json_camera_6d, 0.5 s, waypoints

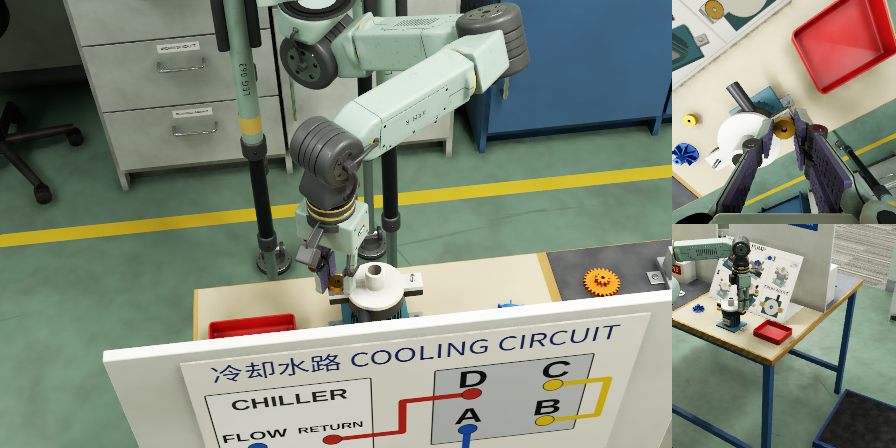R 2 77 1282, 5 68 74, -89 -30 34, 23. Camera 1115, -5 -68 -73
{"arm": {"position": [0.002, 0.077, 1.282], "rotation": [-0.445, 0.676, -0.588, -0.894, -0.296, 0.336], "gripper": 0.023}}

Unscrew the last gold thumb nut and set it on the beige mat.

{"arm": {"position": [0.002, 0.077, 1.282], "rotation": [0.580, 0.581, -0.571, -0.813, 0.457, -0.362], "gripper": 0.014}}
